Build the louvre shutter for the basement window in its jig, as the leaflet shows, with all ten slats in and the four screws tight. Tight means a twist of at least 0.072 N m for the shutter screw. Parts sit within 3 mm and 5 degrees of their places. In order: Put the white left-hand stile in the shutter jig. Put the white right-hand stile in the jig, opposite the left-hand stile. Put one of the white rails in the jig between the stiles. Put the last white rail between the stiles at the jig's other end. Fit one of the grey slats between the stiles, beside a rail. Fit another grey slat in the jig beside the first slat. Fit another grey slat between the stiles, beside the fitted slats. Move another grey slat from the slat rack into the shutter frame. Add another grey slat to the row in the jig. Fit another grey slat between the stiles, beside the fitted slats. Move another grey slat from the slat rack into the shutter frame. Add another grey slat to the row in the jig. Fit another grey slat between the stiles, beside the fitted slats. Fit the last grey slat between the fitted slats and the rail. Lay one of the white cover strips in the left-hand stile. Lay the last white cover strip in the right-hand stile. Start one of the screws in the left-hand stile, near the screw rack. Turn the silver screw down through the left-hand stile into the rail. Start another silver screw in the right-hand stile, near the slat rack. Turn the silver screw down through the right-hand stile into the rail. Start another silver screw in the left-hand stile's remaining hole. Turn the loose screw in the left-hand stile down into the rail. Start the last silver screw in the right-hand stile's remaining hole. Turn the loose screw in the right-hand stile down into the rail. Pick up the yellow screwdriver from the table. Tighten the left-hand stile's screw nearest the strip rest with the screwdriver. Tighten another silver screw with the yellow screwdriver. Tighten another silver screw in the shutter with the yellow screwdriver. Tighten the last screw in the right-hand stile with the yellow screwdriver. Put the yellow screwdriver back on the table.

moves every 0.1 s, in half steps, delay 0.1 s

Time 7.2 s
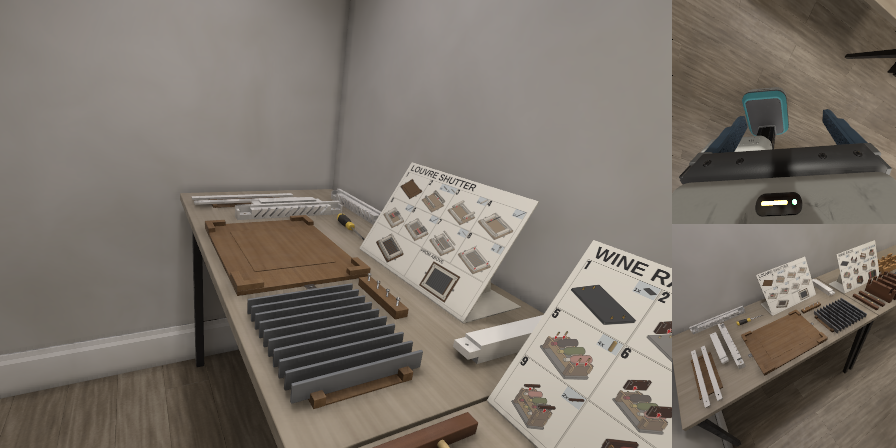C518 R494526156500600500587500451110e414450112

hold
B501500503
B504500510
B509500522
B514500537
R499500504 B518501551
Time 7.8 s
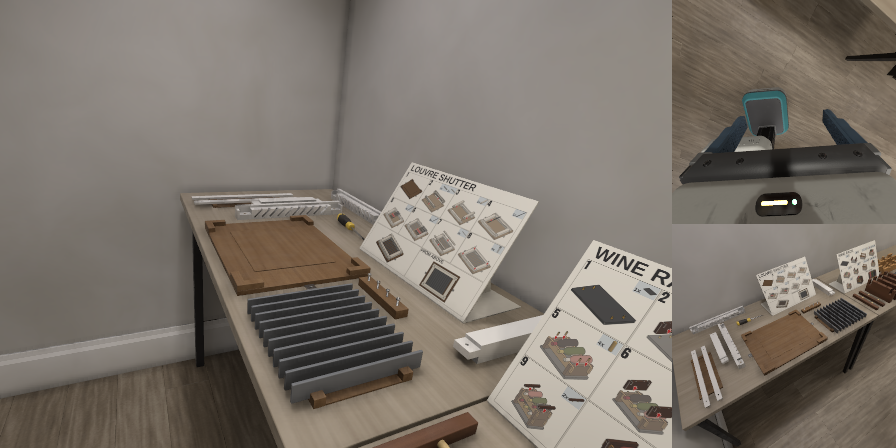C518 R494526161500600500588500452110e415450114

B522501564
B526502576
B531503587
R498502502 B533504597
B535504605
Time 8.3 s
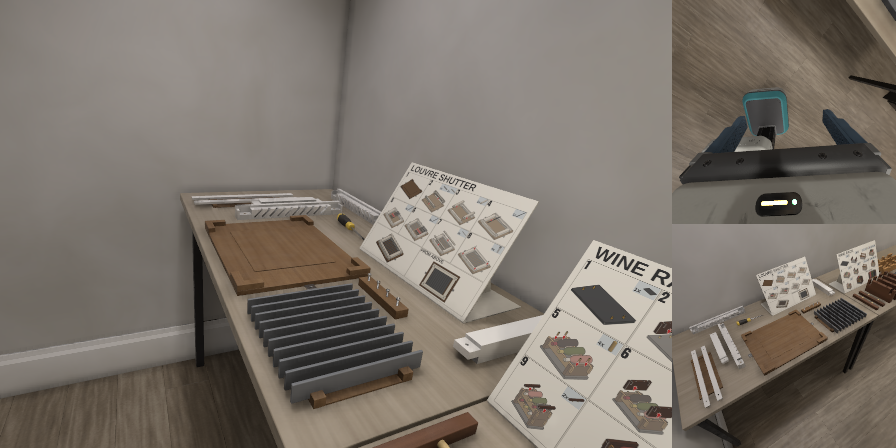C518 R485526189500600500595500469110e415450128

B535505611
R500498498500498500500 B537508613
B538510612
B535508606
B535511597
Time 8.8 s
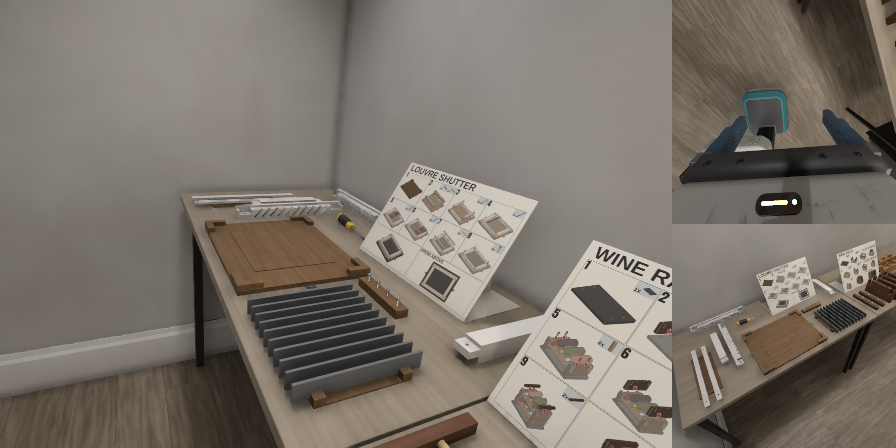C518 R456526233500600500600500502110e411450151

B537516581
B532513573
B527512565
R511498494 B523516548
B518517542
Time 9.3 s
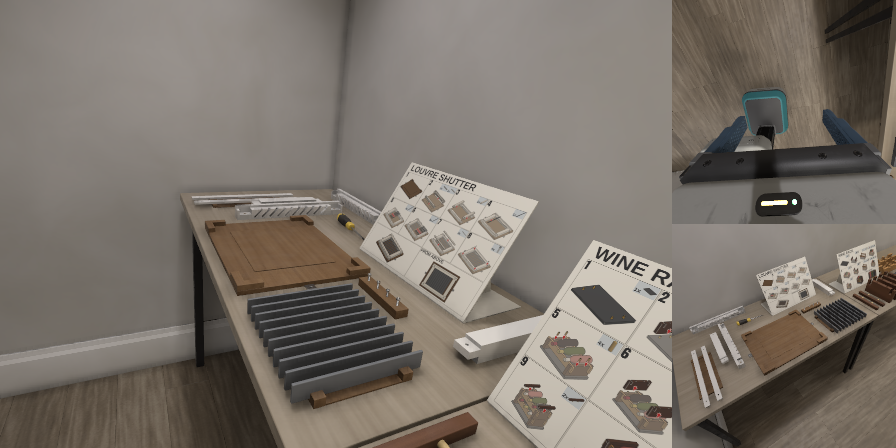C518 R423526261500600500595500530110e401450171

R504500499500502500500 B513517537
B510519525
B505520513
hold
B500521502
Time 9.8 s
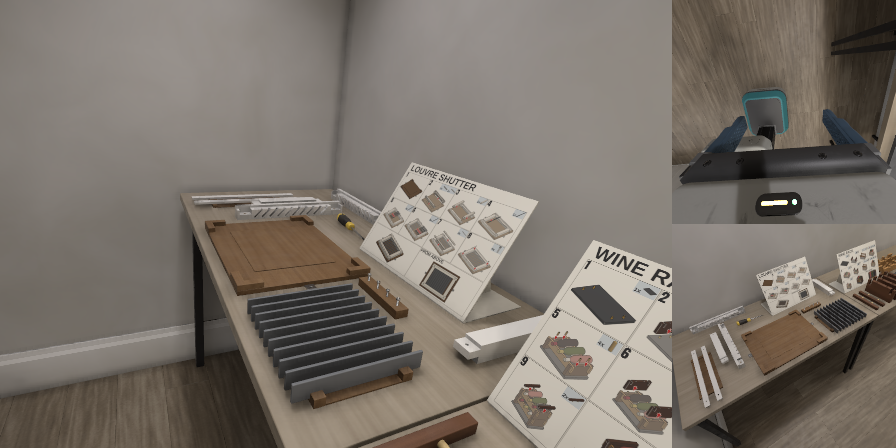C518 R408526271500600500592500539110e395450180

B501521501
B504521501
B507520500
R502500498 B510520497
R500500500 B512520493
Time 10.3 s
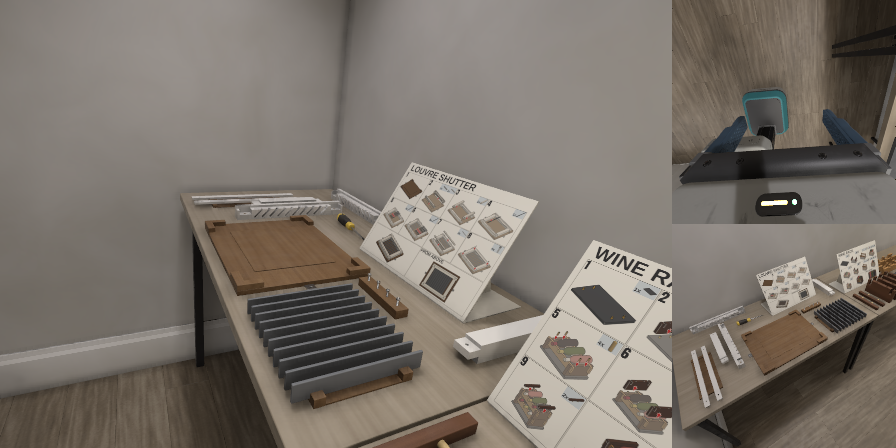C518 R406526273500600500592500540110e394450182

B515520490
B518520486
B521520484
B523519483
B525519482
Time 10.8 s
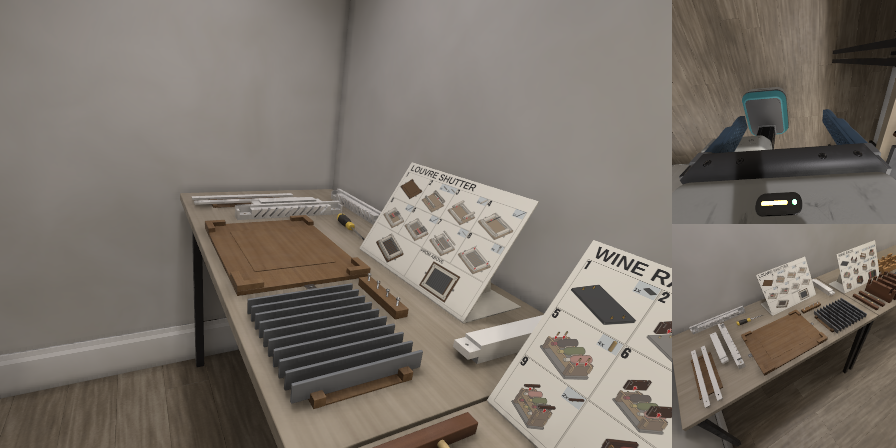C518 R400526282500600500591500542110e390450190

B528518482
B530518482
B532518482
B535517482
B538517481
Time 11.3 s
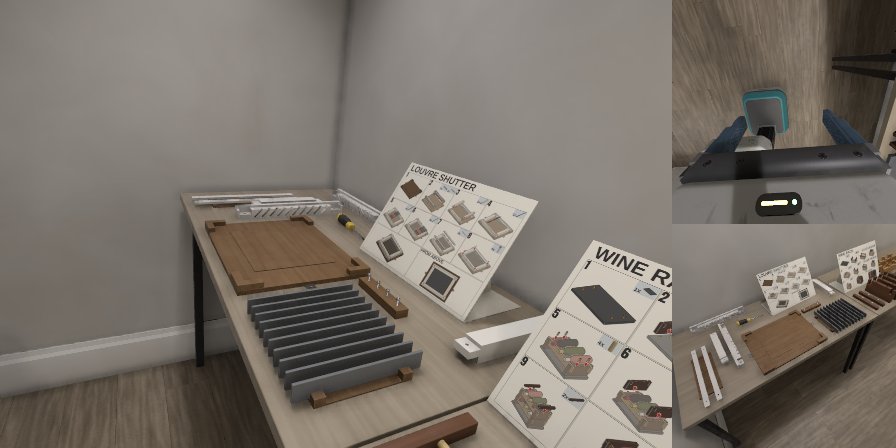C518 R393526296500600500591500542110e383450204

B539516481
B541515481
B543515481
R500500502 B545514481
B547513481
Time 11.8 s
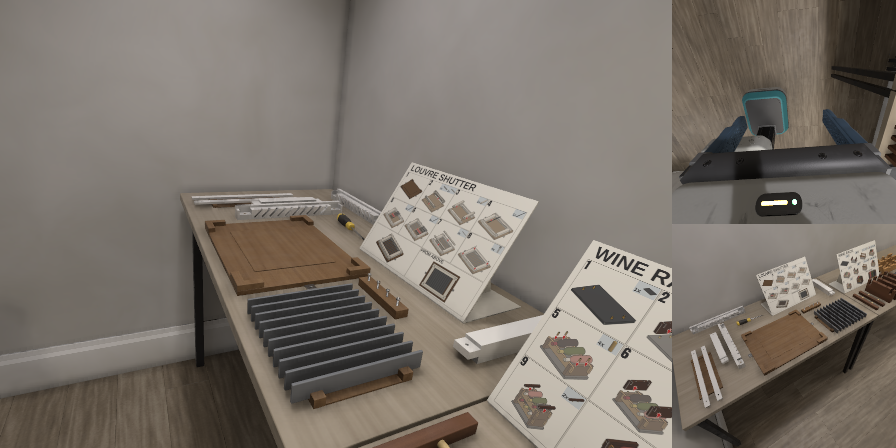C518 R384526316500600500591500542110e375450223

B548513481
R500500500 B550512481
B551511481
B553511481
B554510480
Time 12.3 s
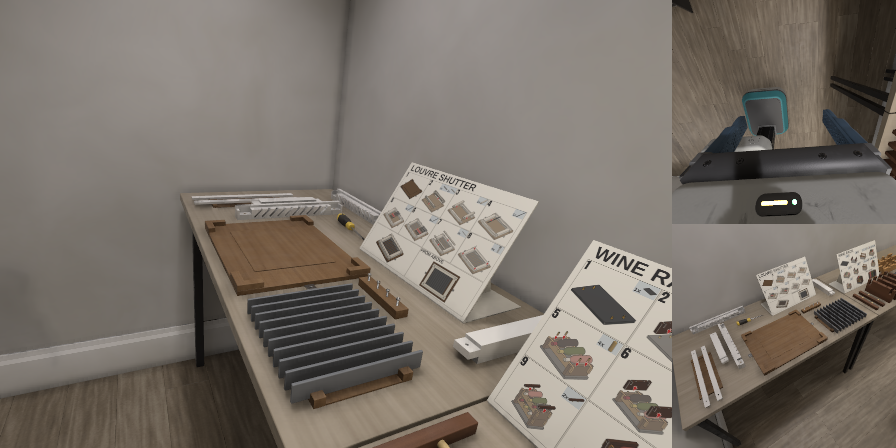C518 R373526339500600500591500542110e364450246

B555509480
B556508480
B557507480
B558506480
B559506480
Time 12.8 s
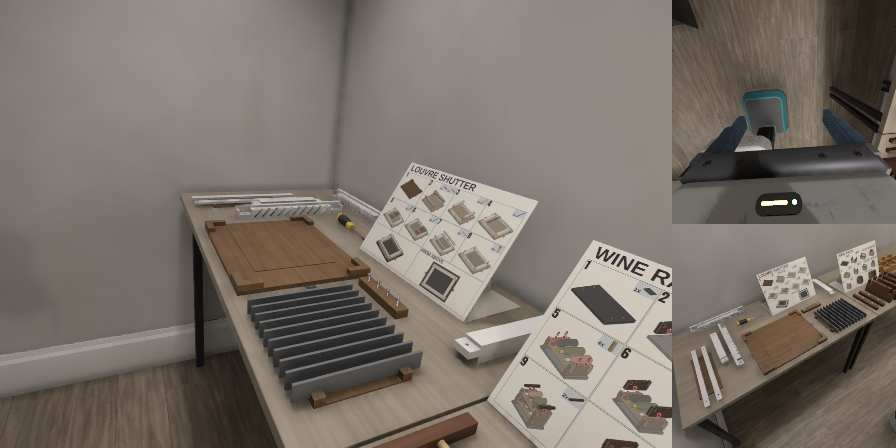C518 R361526366500600500591500542110e352450272

B560505480
B560504480
B560503480
B560502480
B561501479
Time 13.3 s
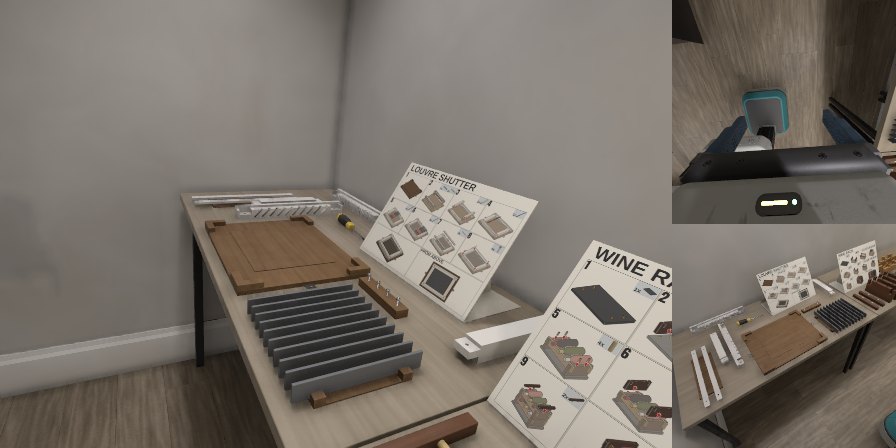C518 R350526391500600500591500542110e339450300

B561500479
B561499480
B560499482
B560498484
B560497485
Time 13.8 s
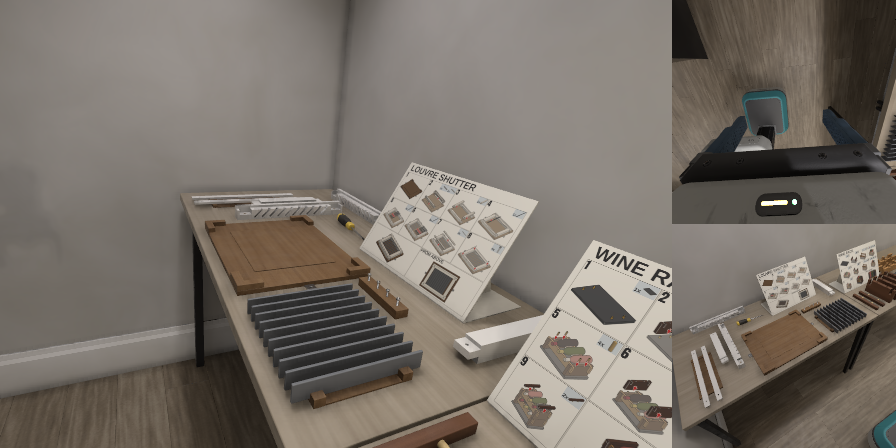C518 R336526422500600500591500541110e326450329

B560497487
B559496490
B558496492
B557496495
B556496498
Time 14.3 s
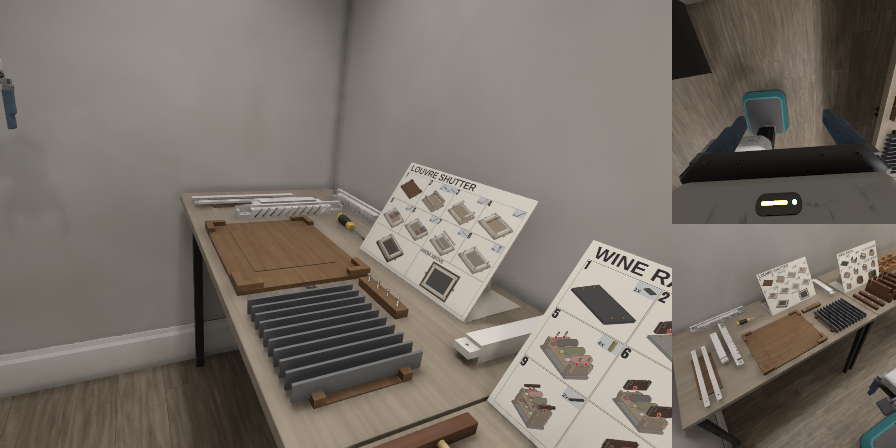C518 R327526450500600500592500539110e314450357

B555496501
B554496504
B553497506
B551497507
B549497508
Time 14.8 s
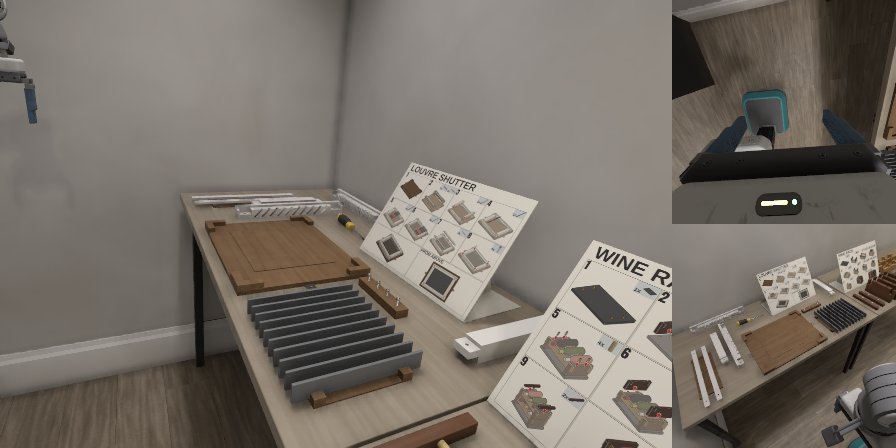C518 R318526476500600500593500537110e304450383

B548497508
B546497509
B545498509
B543498510
B541498510
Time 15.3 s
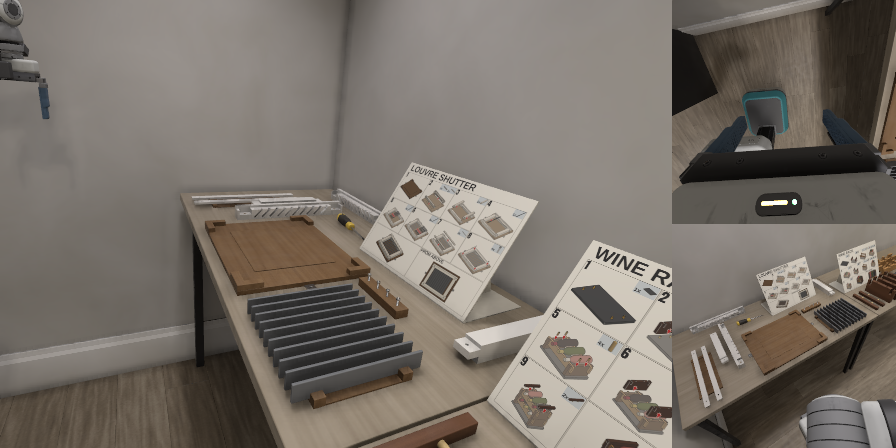C518 R310526498500600500593500537110e295450406

B539498510
B537499510
B534499510
B532499510
B530499510
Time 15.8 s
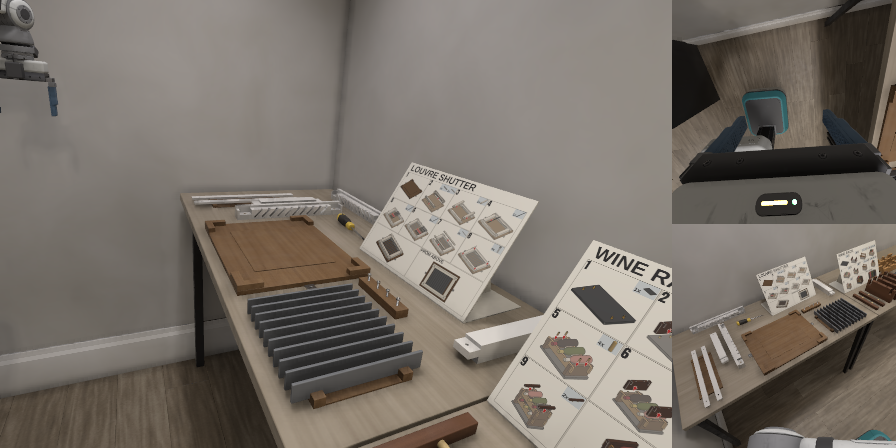C518 R303526516500600500593500537110e288450424

B528499510
B525500510
B523500510
B521500510
B518500510
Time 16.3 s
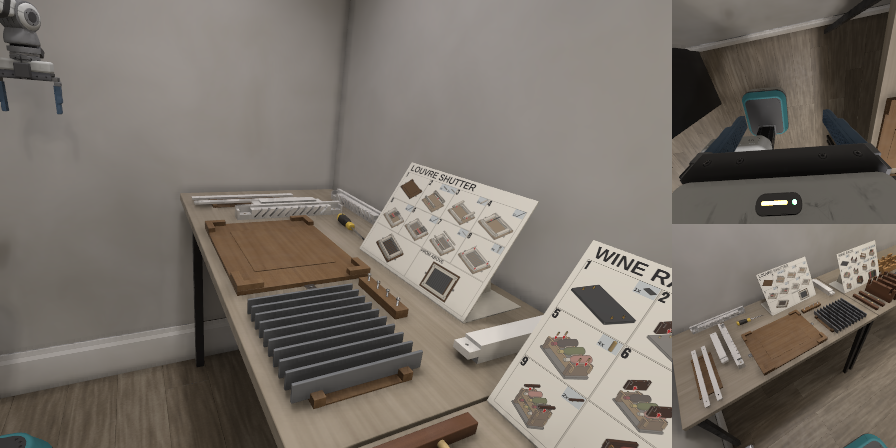C518 R298526528500600500593500537110e283450437

B515500510
B512500509
B510500509
B508500509
B505501508
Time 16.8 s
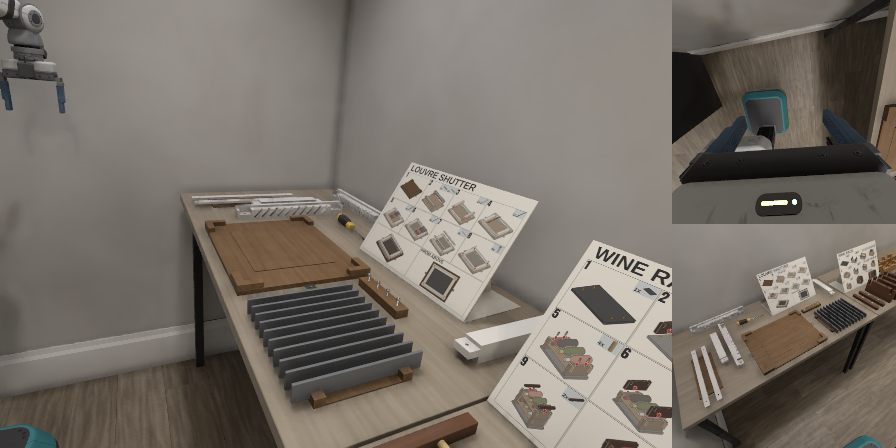C518 R295526535500600500593500537110e280450444

hold
B502501503
B505501496
B508501486
B512501474
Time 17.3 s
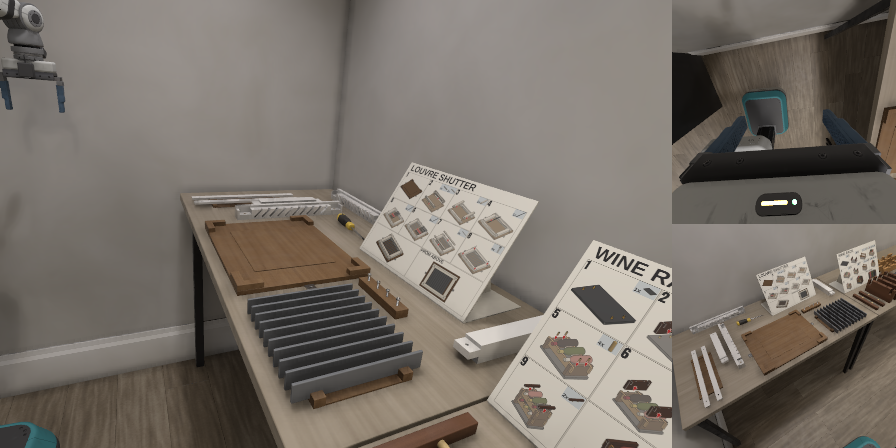C518 R294526537500600500593500538110e279450446

R502500500 B516500462
B519500451
B523499442
B526499434
R502500500 B530498425
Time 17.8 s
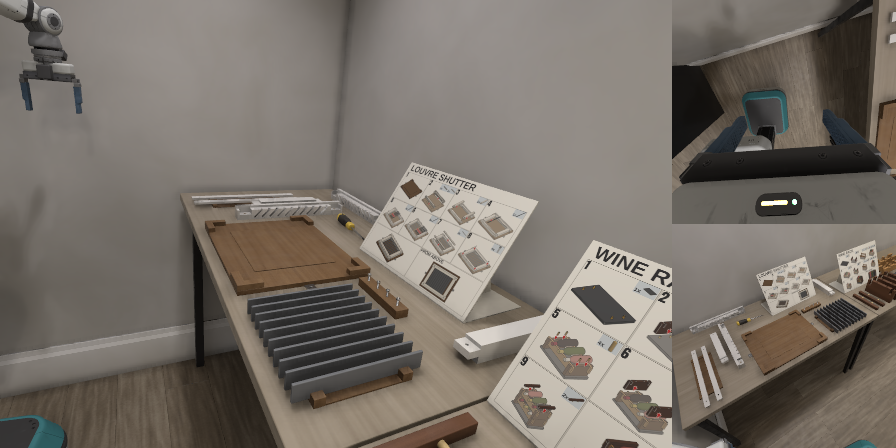C518 R302526543500600500596500529110e279450454

B533497418
B536496410
B538495405
B540494402
B541494399
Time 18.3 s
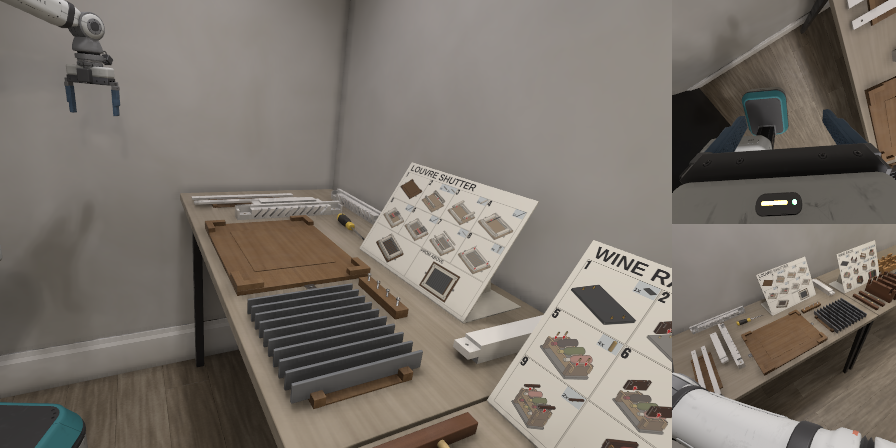C518 R328526553500600500600500505110e283450471

B543491396
B545489396
R505504503 B543491395
B544488397
B548483408
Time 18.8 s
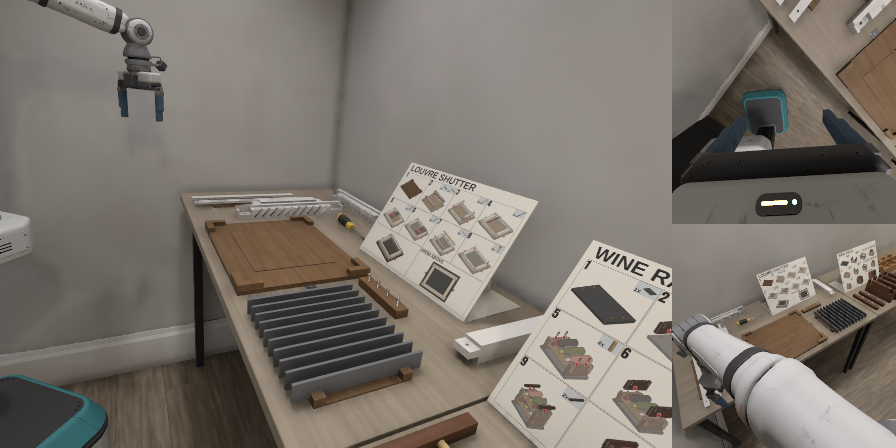C518 R362525551500600500596500471110e293450489

B546485409
B545485407
R491492496 B549479415
B547480417
B542485421
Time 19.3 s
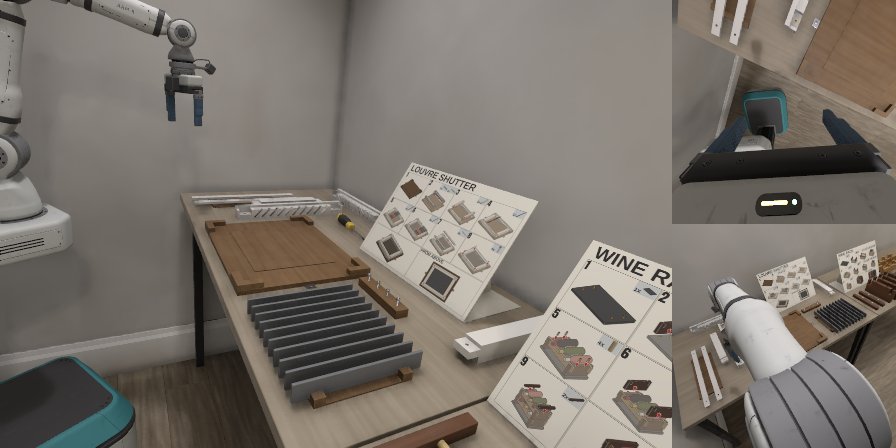C518 R399526542500600500581500442110e311450505

B541480429
B539476434
B535478430
B533476432
B530473442
